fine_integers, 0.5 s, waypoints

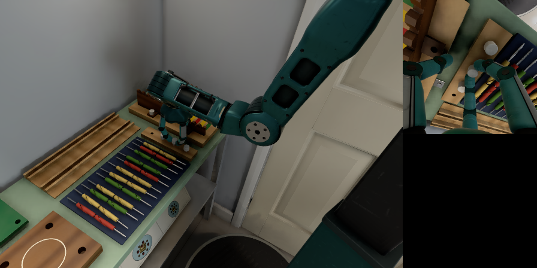R 416 80 40, 0 0 -100, -37 93 0, 32, tips 0 -39 153, 14 8 155, -15 9 155. Base. Camera -108 453 653, 54 -50 -67, -60 -79 10
41556,8007,3998,5984,-30786,25,3160,0,-3879,15252,1405,811,15474,-1497,864,15485,0,0,0

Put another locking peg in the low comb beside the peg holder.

41769,8014,6623,5990,-30786,32,1678,0,-3854,15214,362,144,14978,-454,197,15004,0,0,3
